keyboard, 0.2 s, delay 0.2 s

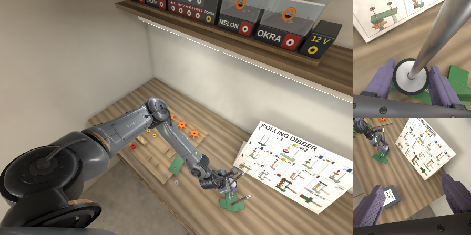R 536 285 -210, -9 69 72, 85 -32 42, 94. L 282 793 191, 69 71 11, 15 0 -99, 56. Base. Camera 838, 0 79 61, 100 0 0

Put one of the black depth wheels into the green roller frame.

L> f2 z18
